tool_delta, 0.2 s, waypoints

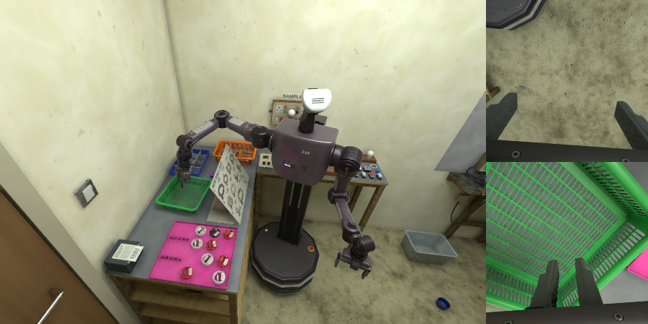R -349 907 981, -11 97 -23, 49 -15 -86, 18. L 510 1037 549, 0 100 0, 89 0 -46, 110. Base. Camera 1818, 0 59 81, 100 0 0

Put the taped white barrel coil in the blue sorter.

R477557514495503485500 L500500500500500500500 B500500500
